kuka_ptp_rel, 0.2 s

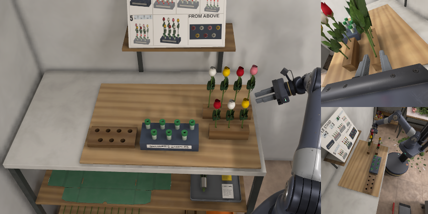R joints 60 69 55 -119 -88 53, 496 -366 932, 63 65 -42, 72 -70 0, 28. Torso joints 529. Base. Camera -80 624 2014, 55 -42 -72, -65 -76 -5

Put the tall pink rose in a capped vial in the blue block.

PTP_REL {A1 -0.87, A2 -0.42, A3 1.02, A4 0.50, A5 0.92, A6 -0.19}
